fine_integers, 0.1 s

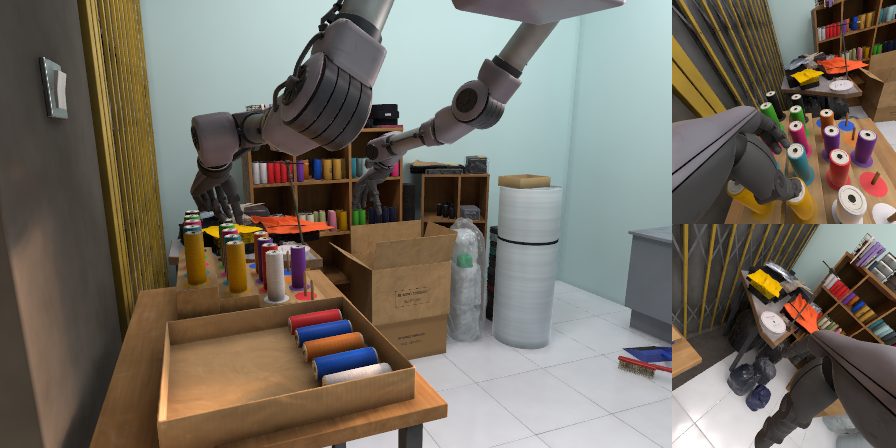R 624 -129 183, 0 0 -100, 100 0 0, 96, tips 15 -12 123, 26 105 124, 5 106 125, -16 106 122, -40 102 103. L 450 371 244, 7 -33 -94, -99 -13 -3, 44, tips 15 -17 124, 23 -76 125, 5 -77 126, -11 -40 66, -27 -38 59. Base. Camera -468 692 420, 82 -53 -20, -55 -84 -2
62415,-12926,18350,-22195,-22207,-2,9600,1501,-1197,12309,2592,10542,12444,500,10619,12530,-1610,10618,12174,-3972,10202,10319,45022,37145,24424,21844,-19255,4049,4393,1479,-1733,12444,2310,-7593,12529,500,-7660,12557,-1129,-3985,6580,-2709,-3781,5919,0,0,0

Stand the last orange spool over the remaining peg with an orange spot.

62447,-12939,18378,-22213,-22211,-1,9600,1500,-1194,12310,2592,10539,12445,500,10616,12531,-1610,10615,12175,-3972,10200,10320,40088,36631,23382,20334,-19791,5003,4414,1475,-1745,12445,2362,-7582,12527,500,-7665,12553,-1135,-3985,6590,-2732,-3740,5886,1,2,0
